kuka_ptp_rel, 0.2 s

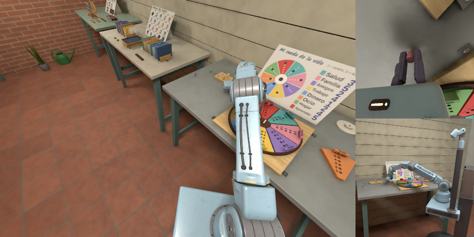R joints -6 60 -26 56 18 62 130, 794 -39 882, 30 6 -95, 20 -98 0, 14. Torso joints 465. Base. Camera 17 197 1449, 64 11 -76, 16 -99 0

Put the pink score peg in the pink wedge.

PTP_REL {A1 0.11, A2 -1.14, A3 -0.14, A4 -0.31, A5 -0.93, A6 1.74, A7 -1.00}
GRIP(0.0)
